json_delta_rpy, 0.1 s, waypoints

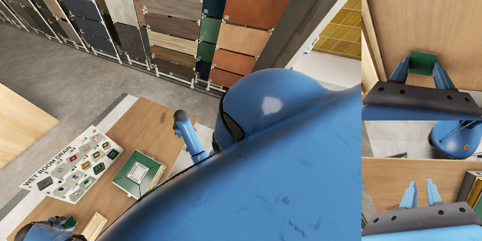R 370 -295 175, 0 0 -100, -56 83 0, 26. L 420 530 18, 0 0 -100, 97 25 0, 57. Base. Camera 83 -46 942, 41 -36 -84, -66 -75 0

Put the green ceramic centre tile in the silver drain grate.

{"right": {"position": {"x": 0.0, "y": 0.3, "z": 0.1}}, "left": {"position": {"x": 0.2, "y": 0.1, "z": 20.7}, "rotation": {"roll": -0.4, "pitch": 0.2, "yaw": -0.6}, "grip": 0.50}, "base": {"forward": 0.3, "left": -0.3, "turn_left": 0.0}}
